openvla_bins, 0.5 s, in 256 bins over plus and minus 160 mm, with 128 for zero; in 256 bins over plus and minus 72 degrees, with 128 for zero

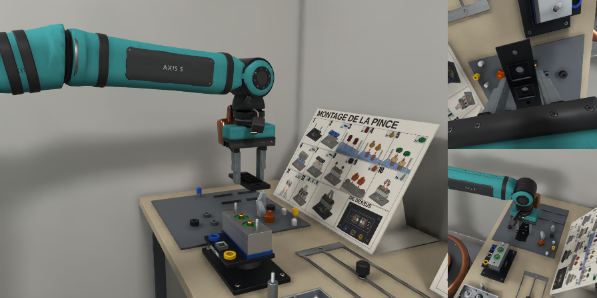R 56 64 836, 0 98 20, -93 8 -36, 47. Camera 364, -1 -98 -19

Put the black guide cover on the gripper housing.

119 138 40 128 128 128 87
